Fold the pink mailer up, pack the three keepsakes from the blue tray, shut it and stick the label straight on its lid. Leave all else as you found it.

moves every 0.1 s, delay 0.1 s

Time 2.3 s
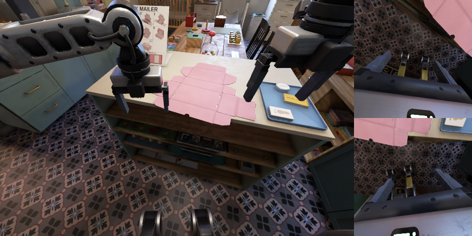C549 R554547305500600500600500503110e613525279 L476571318500600500600500503110e408524296

hold
R500498500 L500498500
R500492500e500491500 L500491500e500492500
R500483500e500483500 L500483500e500483500
R500476500e500477500 L500477500e500477500
R500473500e499476501 L500473500e501476500
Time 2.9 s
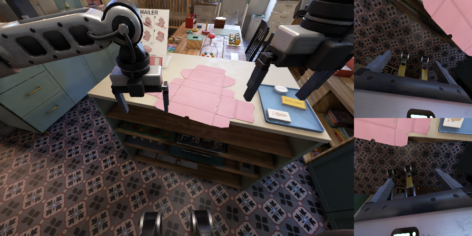C549 R554547305500600500600500503110e613526280 L476570318500600500600500503110e408525296

R500477500e499479501 L500476500e500478500
R500479500e500480501 L500478500e500479500
R500478500e500478500 L500479500e500478500
R500478500e500478500 L500479500e500478500
R500480500e500479500 L500480500e500479500
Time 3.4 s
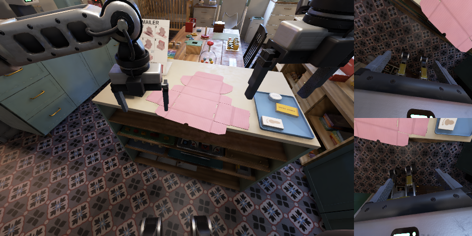C549 R554546305500600500600500503110e613525280 L476569318500600500600500503110e408525296

R500485500e502481498 L500484500e500481500
R500492500e502488498 L500492500e500489500
hold
R500500500
hold
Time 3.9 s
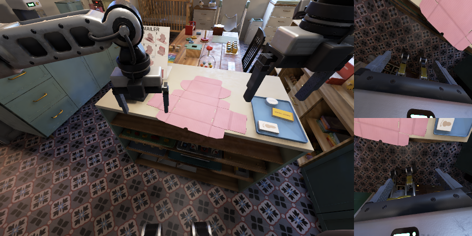C549 R554547305500600500600500503110e614524279 L476571318500600500600500503110e408524296

hold
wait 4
B507500500
B520500500
R500501502 B536500500
B548500500
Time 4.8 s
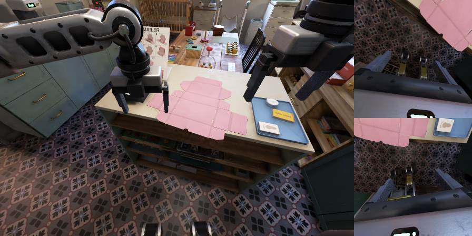C549 R554547305500600501600500503110e613524280 L476570318500600500600500503110e408524297

B554500500
B553500500
B546500500
B533500500
B517500500
